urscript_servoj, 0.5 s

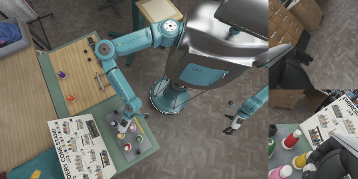R joints 89 63 -101 111 43 -66 82, 512 -332 144, 0 0 -100, 94 -33 0, 14, tips 15 30 124, 22 58 126, 4 61 125. L joints -31 52 -8 128 7 -48 48, 294 324 -14, 0 0 -100, -100 0 0, 96, tips 15 12 123, 21 -106 124, 4 -106 125. Torso joints 358. Base. Camera 510 -258 928, -29 -11 -95, -28 96 -3
servoj([1.5457, 1.0988, -1.7652, 1.9331, 0.7527, -1.1439, 1.4268]) # right
rq_move(218) # right
set_thumb([0.015, 0.030, 0.124]) # right
set_index([0.022, 0.058, 0.126]) # right
set_middle([0.004, 0.061, 0.125]) # right
servoj([-0.5485, 0.9101, -0.1416, 2.2270, 0.1168, -0.8358, 0.8361]) # left
rq_move(0) # left
set_thumb([0.015, 0.012, 0.123]) # left
set_index([0.021, -0.106, 0.124]) # left
set_middle([0.004, -0.106, 0.125]) # left
set_torso([0.358])
set_base([0.000, 0.000, 0.0000])

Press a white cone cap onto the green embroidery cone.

servoj([1.5486, 0.7690, -1.7473, 1.7412, 0.7725, -1.2390, 1.5266]) # right
rq_move(255) # right
set_thumb([0.018, 0.052, 0.117]) # right
set_index([0.020, 0.044, 0.120]) # right
set_middle([0.005, 0.054, 0.122]) # right
servoj([-0.5525, 0.9124, -0.1374, 2.2338, 0.1169, -0.8389, 0.8380]) # left
set_torso([0.357])
